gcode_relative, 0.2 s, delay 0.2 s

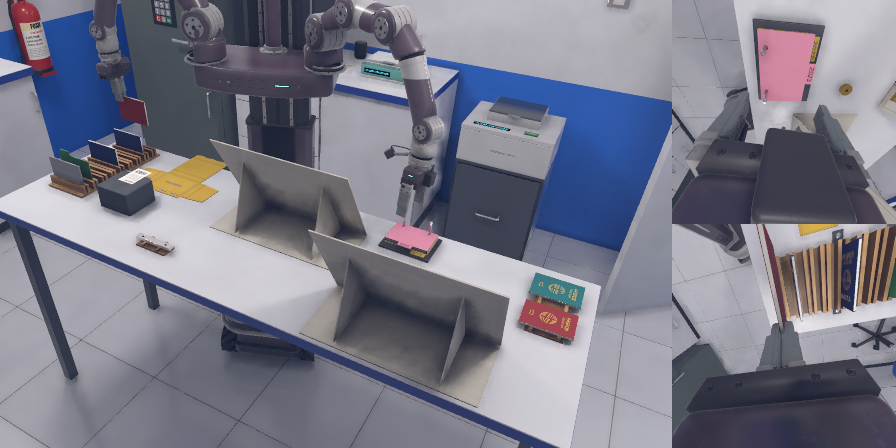R 18 -517 207, 2 8 -100, 93 -38 -1, 5. L 406 481 123, 4 -9 -100, 88 -47 8, 94. Base. Camera 1700 409 915, -82 -8 -56, -12 99 3

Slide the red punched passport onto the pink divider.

T1 G91 G1 X28.9 Y34.4 Z13.6 A2.3 B3.0 C-4.1 S0.2
T2 G91 G1 X-19.5 Y-38.7 Z17.5 A-4.0 B-1.7 C-4.4 S94.0
